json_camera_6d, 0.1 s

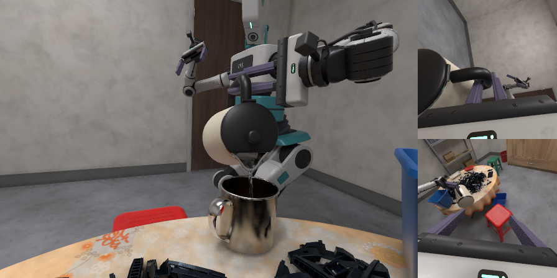R -90 -344 974, -11 71 -69, -85 29 44, 128. L 63 -134 505, -73 -2 69, 4 -100 0, 23. Camera 823, 3 -99 -17
{"right": {"position": [-0.090, -0.344, 0.974], "rotation": [-0.513, -0.637, -0.575, -0.851, 0.292, 0.435], "gripper": 0.128}, "left": {"position": [0.063, -0.134, 0.505], "rotation": [-0.685, -0.029, -0.728, 0.037, -0.999, 0.004], "gripper": 0.023}}

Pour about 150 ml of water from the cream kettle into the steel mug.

{"right": {"position": [-0.090, -0.344, 0.974], "rotation": [-0.512, -0.638, -0.575, -0.852, 0.293, 0.435], "gripper": 0.128}, "left": {"position": [0.063, -0.140, 0.501], "rotation": [-0.681, -0.008, -0.732, 0.045, -0.999, -0.030], "gripper": 0.000}}
